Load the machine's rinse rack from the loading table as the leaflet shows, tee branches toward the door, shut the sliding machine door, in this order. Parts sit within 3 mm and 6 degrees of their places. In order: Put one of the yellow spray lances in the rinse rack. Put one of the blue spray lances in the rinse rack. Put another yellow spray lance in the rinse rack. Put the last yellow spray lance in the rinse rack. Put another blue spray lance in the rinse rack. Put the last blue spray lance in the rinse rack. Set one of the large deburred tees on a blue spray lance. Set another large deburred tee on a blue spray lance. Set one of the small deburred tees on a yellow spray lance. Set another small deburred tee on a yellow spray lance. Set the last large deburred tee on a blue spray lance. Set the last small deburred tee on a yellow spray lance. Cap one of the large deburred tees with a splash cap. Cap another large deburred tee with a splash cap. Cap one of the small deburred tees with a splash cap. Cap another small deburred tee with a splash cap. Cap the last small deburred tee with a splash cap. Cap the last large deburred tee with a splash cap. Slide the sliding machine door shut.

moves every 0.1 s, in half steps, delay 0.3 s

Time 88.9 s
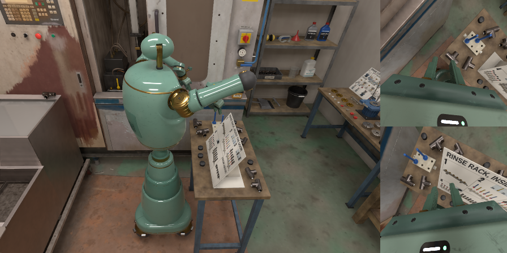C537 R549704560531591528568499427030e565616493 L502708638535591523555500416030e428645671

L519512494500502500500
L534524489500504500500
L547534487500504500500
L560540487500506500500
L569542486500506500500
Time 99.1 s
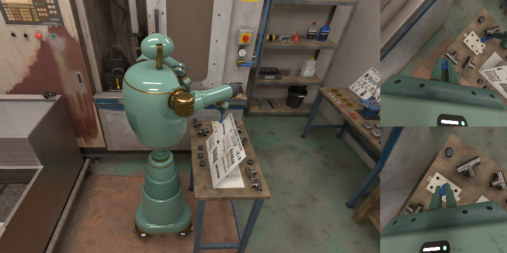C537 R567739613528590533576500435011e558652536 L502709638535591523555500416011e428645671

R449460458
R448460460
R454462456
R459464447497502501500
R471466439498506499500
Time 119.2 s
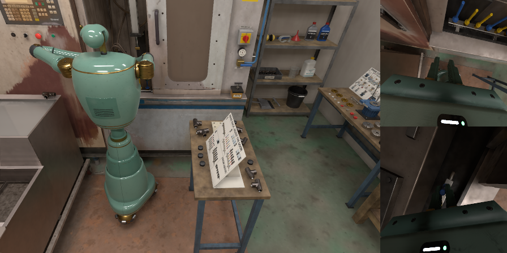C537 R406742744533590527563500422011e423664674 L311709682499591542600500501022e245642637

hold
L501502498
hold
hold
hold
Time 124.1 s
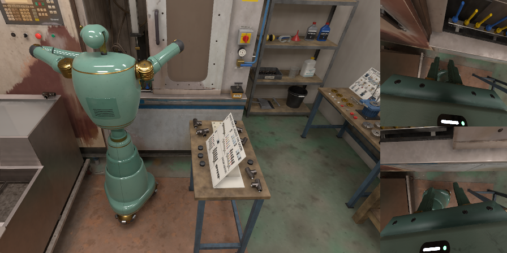C537 R417723677491593534596499528046e480632654 L311708682499591542600500501022e244642637

hold
hold
hold
hold
R500506500 L503506499
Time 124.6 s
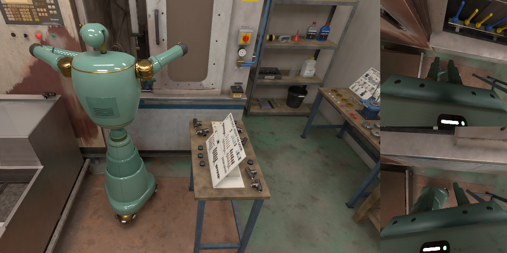C537 R419724675488594533594500535046e487635649 L311708682499591542600500501022e245641637

L507508498499500497500
L515512499498498495500
L523514495498498493500e508518513
L532518494496498492500
L539520493493498489500e512530521
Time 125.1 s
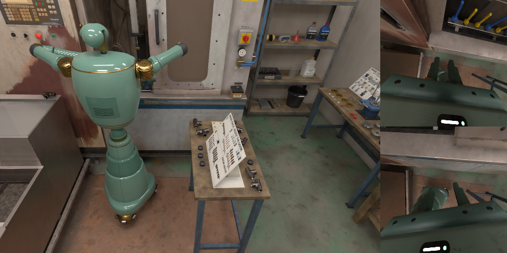C537 R419724675488594533594500535046e487635649 L312709682500591542600500501022e245642637

L548522490493496485500e512540521
L554524485492494482500e514548520
L561524484490494480500e518550521
L567526479488490474500e520560520
L575526476485488471500e522572516
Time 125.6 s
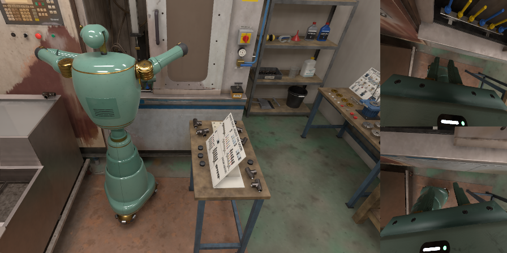C537 R419724675488594533594500535046e487636649 L323712680508592537599489505022e248648643

L576522476481486470500e524576511
L575520474480482467500e527584503
L574518471478480467500e525592494
L570514470475476463500e527594484
L565512472471472462500e527594473
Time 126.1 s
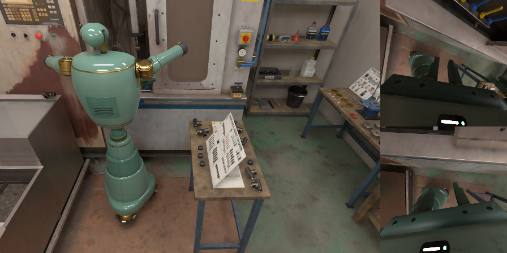C537 R419724675488594533594500535046e487635649 L342717674527593526592467519022e254665648

L557512478469468463500e529596461
L549510481466466464500e530594451
L538510484465462466500e530588441
L526514488464460470500e530582434
L515518493461460471500e528576427
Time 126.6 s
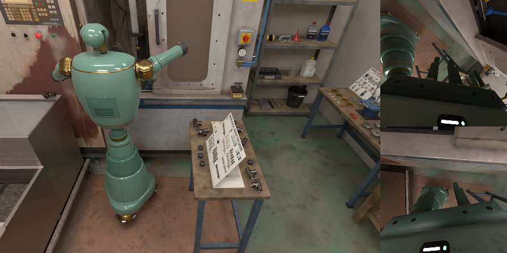C537 R419724675488594533594500535046e487635649 L359719668552584513569449552022e262690643

L503522497463458474500e528568423
L494526498463458478500e524556420
L487532495464460481500e524546420
L480534495466464483500e522538421
L476536496467466486500e522530427
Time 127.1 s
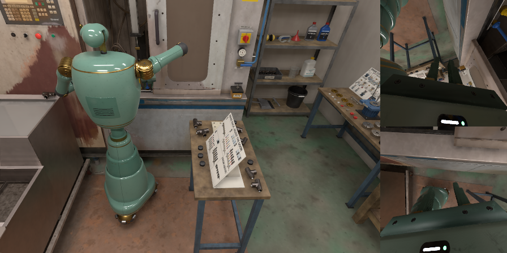C537 R419724675488594533594500535046e487635649 L363721667568573509533459585022e270711626

L474536495472468490500
L476534491475472493500e515516441
L477530492479478494500
L481528493484482496500e512510462
L487522495488486498500
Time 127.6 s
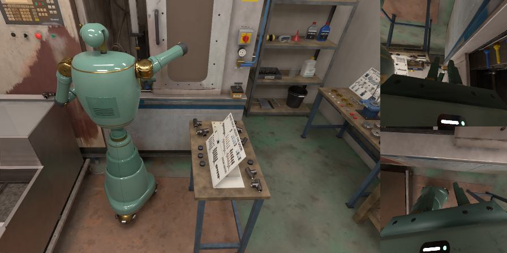C537 R419724675488594533594500535046e487635649 L357730666575565512495488599022e275720606

L493514495
L496508499498498499500
hold
hold
L501506498
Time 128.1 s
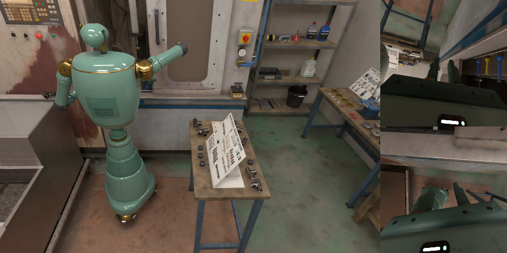C537 R419724675488594533594500535046e487635649 L353734664576564514482500598022e278722596

B500500497
B501499491
B503497484
B504496478
B504495471
B505494464
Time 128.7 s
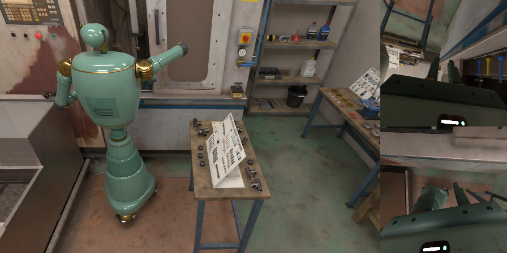C537 R421724674488594533594500533046e488635648 L354734665576563512484500599022e278722597

B506493457
B506492451
B507492446
B508491441
B509489436
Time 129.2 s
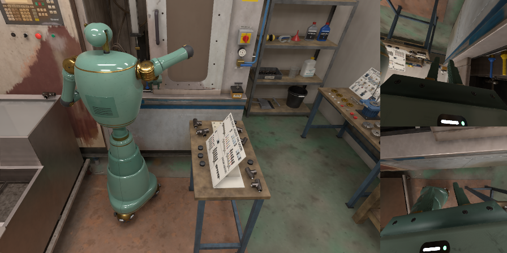C537 R435724670493594534598500520046e497635636 L368734669577564502497500600022e282722611

B510488431
B510488427
B510488423
B510487421
B511486418
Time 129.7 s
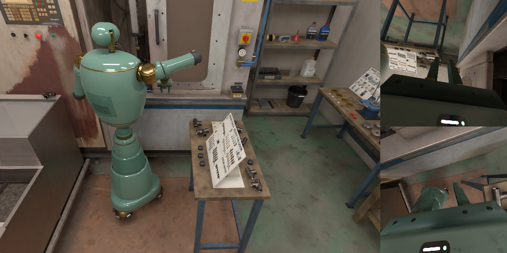C537 R458724657501594535600500497046e510635611 L393734672576564484520500598022e295722634

B511486417
R501506498498500499500 B511486416
B512486414
R498504499 B512486414
B511486415
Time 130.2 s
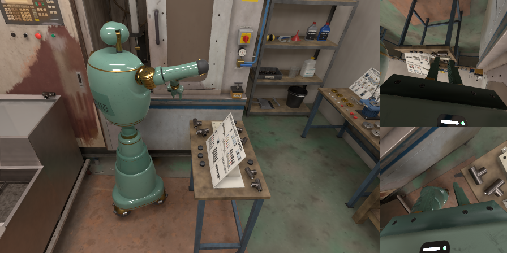C537 R483724633511594533594500467046e518635574 L424734666567564462549500587022e320722660

B511486416
B511486418
B511487420
B510487423
B510488425
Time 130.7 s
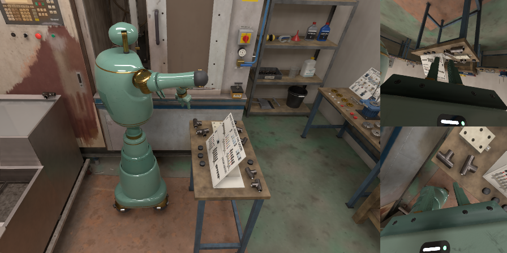C537 R499724601521594527579500439046e514635535 L454734651552564443574500568022e353722678

B510489430
B509489434
B508489439
B508491444
B507492449
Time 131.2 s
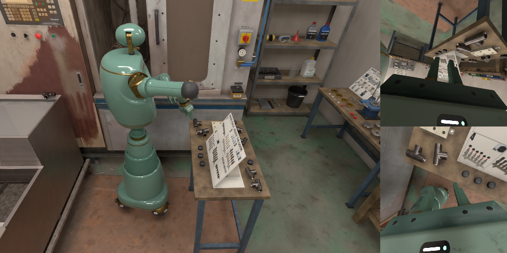C537 R504724570528594520560500420046e500635502 L475734631534564431589500545022e386722684

B506493455
B505494462
B504495468
B504496474
B503497481
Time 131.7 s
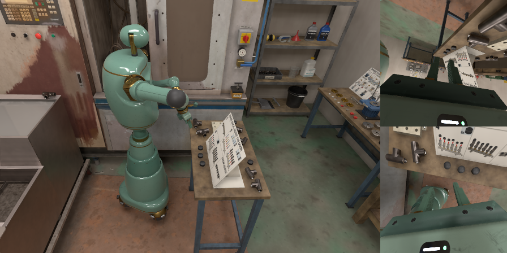C537 R503724550531594515544500410046e485635481 L486734615522564426596500528022e410722683

B502498489
hold
hold
hold
R500502500 L502506505500500500529
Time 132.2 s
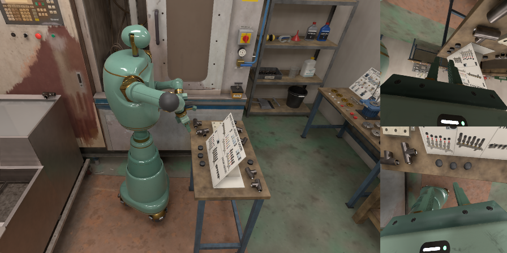C537 R502724540532594512536500407046e477635473 L490734606515564424598500520022e420722681

L509510512498502499500
L518516521
L526522533498504499500
L531528543496504501500
L532534547496504501500
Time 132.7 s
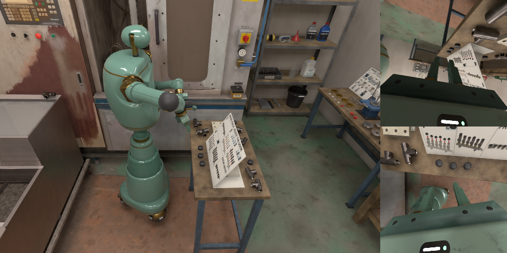C537 R502724540532594512536500407046e477634473 L491735608514563424598500519022e420722682

L534534548496506499500
L536532547496506499500e522494510
L538532548496506499500
L536534547496506501500
L536534549496504499500
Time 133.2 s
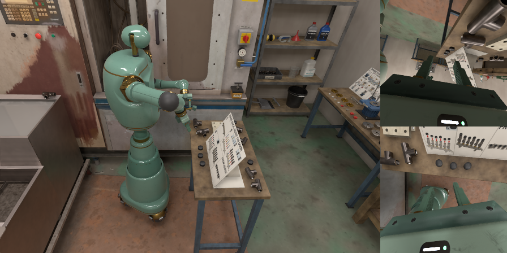C537 R502724540532594512536500407046e477634473 L499741620511560421599500514051e424719686

L536534549496504499500
L534534546496504499500
L535534544496506501500
L533534544496506499500
L530534540498504499500
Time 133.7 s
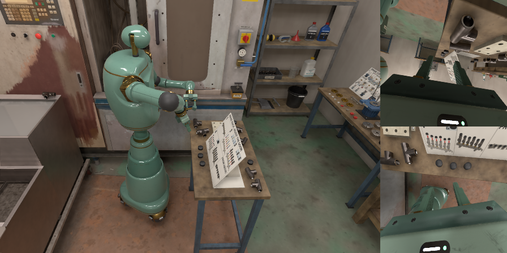C537 R502724540532594512536500407046e477634473 L509749633507557418600501509051e432717689

L522542527498502499500
L513552511
L506556496e518510474
L500554489
L499540491
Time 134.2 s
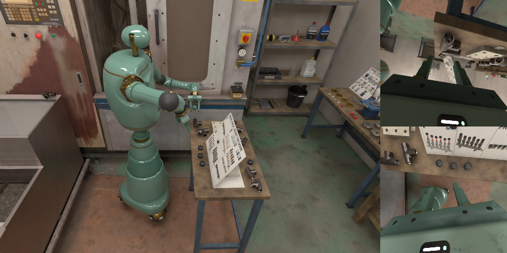C537 R502724540532594512536500407046e477634473 L517758643504553416600500505051e443714690

L500528494
hold
hold
L498506499
hold
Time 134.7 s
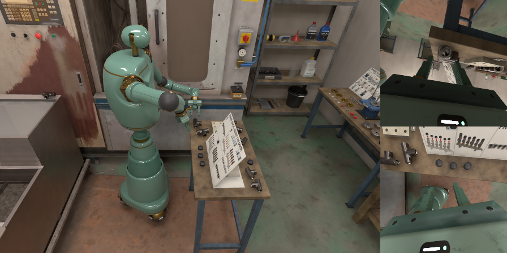C537 R502724540532594512536500407046e477634473 L517767641504554416600500505051e446715685

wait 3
L499508497
L500510494500502500500
L501512492
L499512491
L499514491
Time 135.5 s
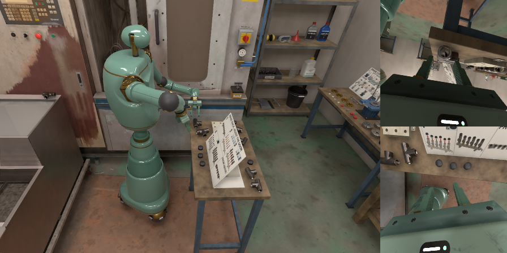C537 R502724540532594512536500407046e477634473 L517768640504554416600500505051e446716684

L499514491
L501514492
L501514492
L501512492500502500500
L501512492
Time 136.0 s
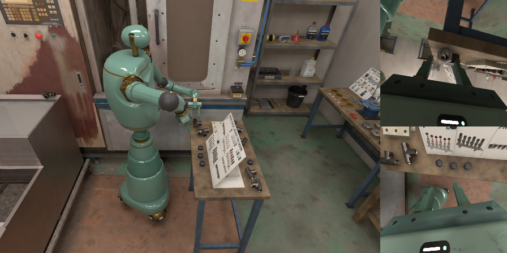C537 R502724540532594512536500407046e477634473 L517770638503554416600500504051e447716683

L501512492
L498512493
L499512491
L499512491
L499512491
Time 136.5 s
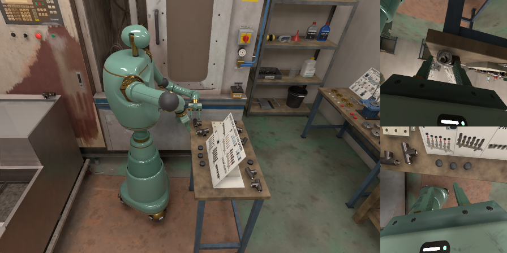C537 R502724540532594512536500407046e477634473 L518772636503554416600500503051e448716681

L499512491
L500512489
L500512489
L499512491
L500510494
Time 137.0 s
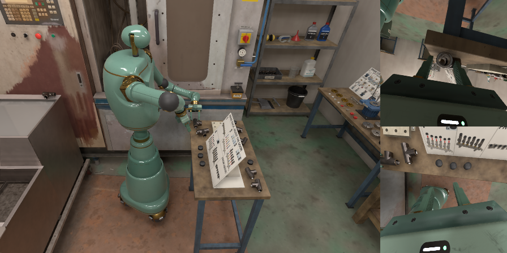C537 R502724540532594512536500407046e477634473 L517774634503554416600500503051e449717679

L499510496
L499508496
hold
hold
hold
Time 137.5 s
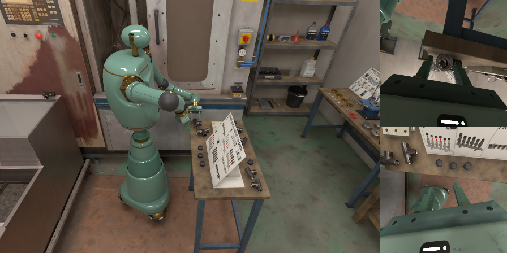C537 R502724540532594512536500407046e477634473 L517775631503554416600500503051e449718678

L499506502500500500460
L499506502500500500460
L500504500500500500490
L500504500500500500490
L500504500500500500490
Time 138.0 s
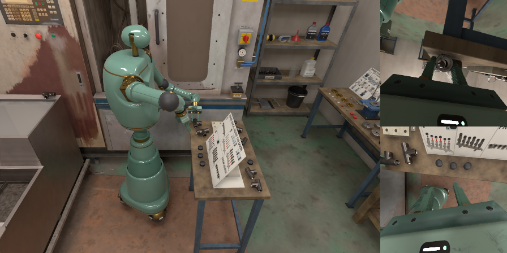C537 R502724540532594512536500407046e477634473 L517776631503554416600501503037e449718677

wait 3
L500498500
L500492500
L500480500
L498470499e487502508
L497458501
L500452500
L500450500
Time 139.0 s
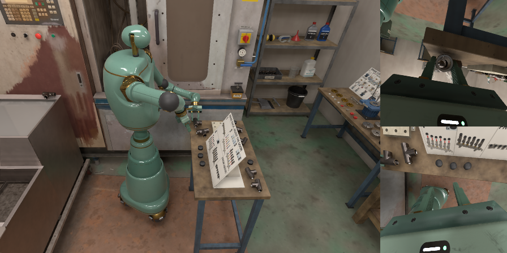C537 R502724540532594512536500407046e477634473 L518774631502555416600501503037e448717679

L500452500
L499454497
L499460497
L496474499
L497486501
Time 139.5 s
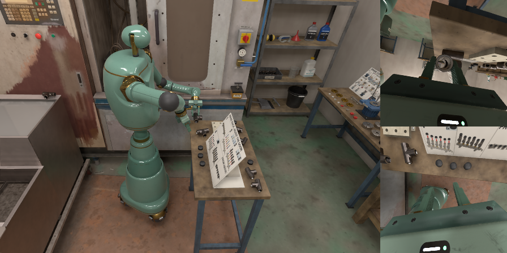C537 R502724540532594512536500407046e477634473 L518760631503555416600501504037e445717683

hold
L500500500
hold
hold
hold
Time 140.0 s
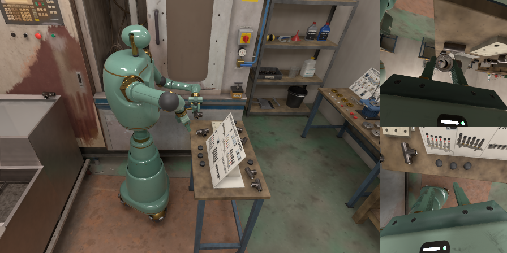C537 R502724540532594512536500407046e477634473 L517753631502554416600501503037e444716686

L497500501497498503500
L496498501497494508500
L493492502498490512500e491506497
L489486500498488518500
L487484500499484525500
L487482500498480529500
L487482500498480529500
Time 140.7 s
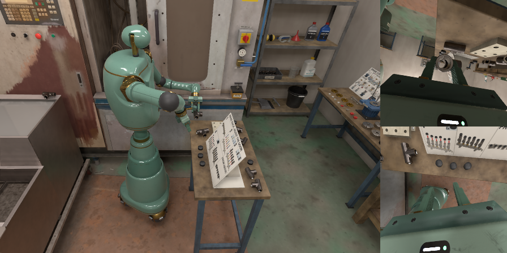C537 R502724540532594512536500407046e477634473 L517752631503554416600506508037e443716685

L485482499498480529500
L485482499500480530500
L485482499498480529500
L487480500498480529500e489506496
L485482501498480529500
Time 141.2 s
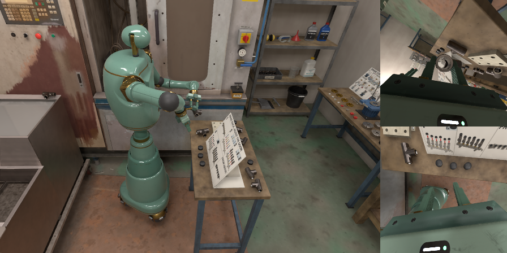C537 R502724540532594512536500407046e477634473 L514747631504555417592531525037e439717686

L485484501498480529500
L485484499498480529500
L487484500498480529500
L485486499498480529500
L485486499499480527500
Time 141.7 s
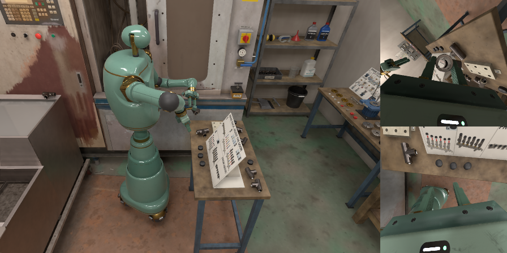C537 R502724540532594512536500407046e477634473 L510742632504556417575553540037e436718686

L487486500501480528500e493506491
L487488500500480530500
L488490498498480529500
L486490497498480529500
L487488500499478527500
